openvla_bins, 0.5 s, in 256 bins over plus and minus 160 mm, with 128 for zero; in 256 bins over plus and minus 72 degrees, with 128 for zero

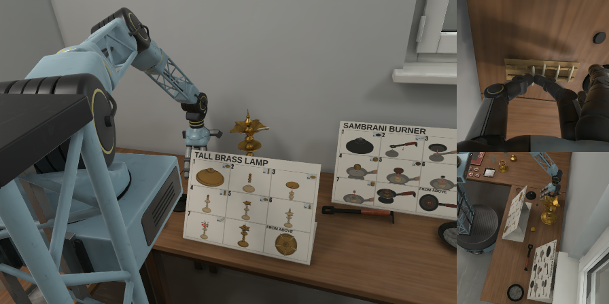R -117 50 1422, 6 89 45, -18 46 -87, 0, tips 0 -11 175, 30 110 168, 0 10 177, -30 110 168. Camera 805, -7 -86 -50

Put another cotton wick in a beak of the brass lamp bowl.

130 132 137 129 129 128 0 128 128 128 128 128 128 128 128 128 128 128 128
